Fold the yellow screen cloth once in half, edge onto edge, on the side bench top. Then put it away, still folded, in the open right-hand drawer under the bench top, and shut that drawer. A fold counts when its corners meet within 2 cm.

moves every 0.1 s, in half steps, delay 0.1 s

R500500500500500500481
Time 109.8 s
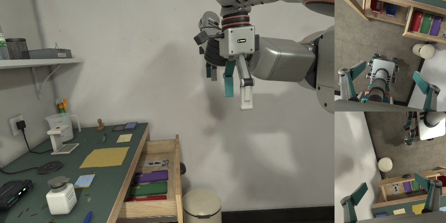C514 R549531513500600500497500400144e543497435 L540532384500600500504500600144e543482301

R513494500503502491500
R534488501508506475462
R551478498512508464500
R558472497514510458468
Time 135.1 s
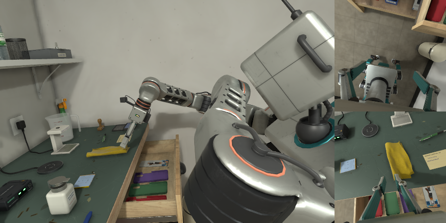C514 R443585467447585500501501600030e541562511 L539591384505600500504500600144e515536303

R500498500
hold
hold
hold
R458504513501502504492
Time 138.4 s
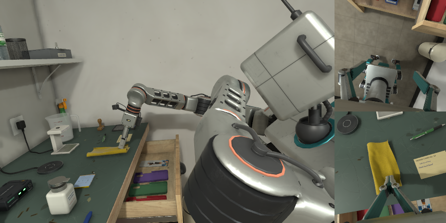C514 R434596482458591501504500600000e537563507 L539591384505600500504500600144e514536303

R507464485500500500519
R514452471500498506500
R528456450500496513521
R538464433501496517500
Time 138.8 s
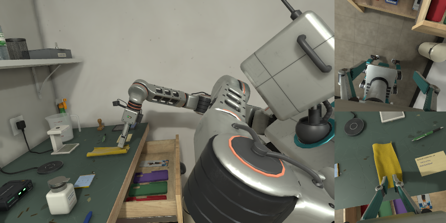C514 R436590478456590501503500600028e538561507 L539591384505600500504500600144e515536303

R539472429500496519500
R529482446
hold
hold
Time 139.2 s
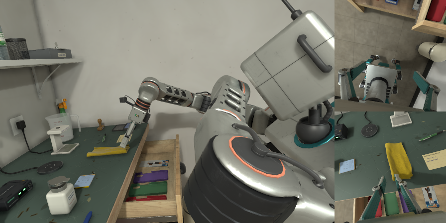C514 R443585467447585500501500600030e541562511 L539592384505600500504500600144e514536303

hold
R478528514499494496500
R462552525500488494500
R464566526500488494500
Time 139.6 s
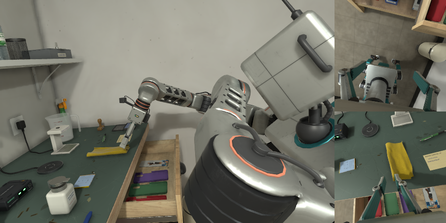C514 R441587468448585499499500600030e541562511 L539591384504600500504500600144e515536303

R480558514499494497490
R492532510500498500500
R493514515500500500481
R488512517
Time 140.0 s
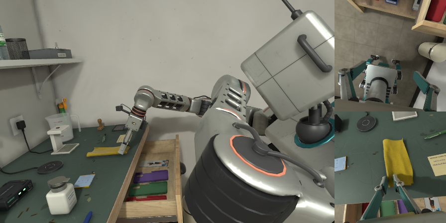C514 R437595471450586497495501600016e540567511 L539591384504600500504500600144e515536303

R485510518500500500495
R488510517500500500495
R493508515
R497508514
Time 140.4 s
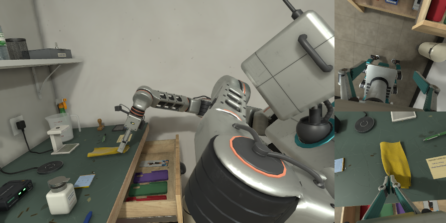C514 R435595473450586496494501600002e540567510 L539592384505600500504500600144e514536303

R498506512
R498506512
R501504509
R520502498
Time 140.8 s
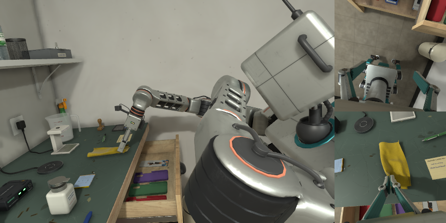C514 R435595474450586496494501600002e540567511 L539592384505600500504500600144e514536303

R539500486
R557498475
R563500469
R566500468
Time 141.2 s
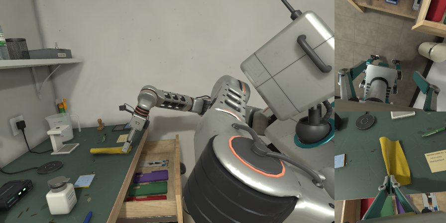C514 R442595472449586497495500600002e543567513 L539592384505600500504500600144e514536303

R563500469
R543500479
hold
R505502498
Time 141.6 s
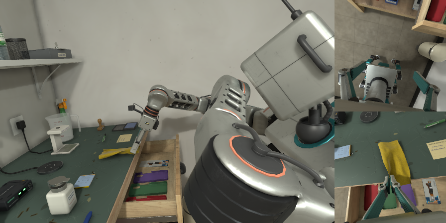C514 R452595467449586497495500600002e548567517 L539591384505600500504500600144e514536303

hold
hold
hold
hold
R499502504500500500510
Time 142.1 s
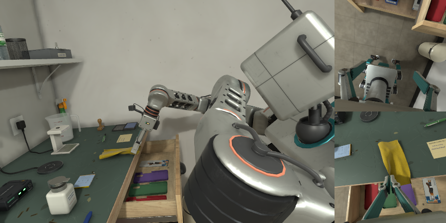C514 R452595467450586497495501600002e548567517 L539591384505600500504500600144e515536303

R499500508500500500518
R499500510
R501498509500500500512
R513486500
